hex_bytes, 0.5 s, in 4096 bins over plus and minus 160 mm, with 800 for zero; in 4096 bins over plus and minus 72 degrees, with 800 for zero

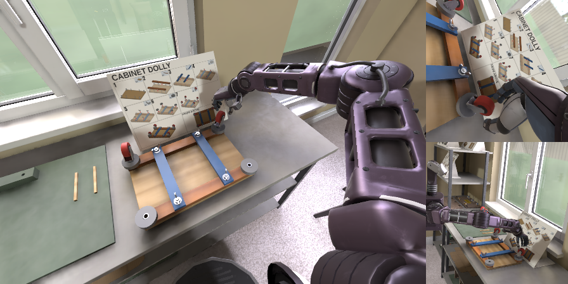R 41 418 527, 12 97 19, -85 0 52, 41, tips 13 12 104, 18 66 106, 3 66 105, -11 66 102, -23 68 92. Base. Head -15 49. Camera 557, 0 75 66, 100 0 0

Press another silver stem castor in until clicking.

7EF76B8317F69318017F6800800800800800800800800800800800800800800800800800800800800
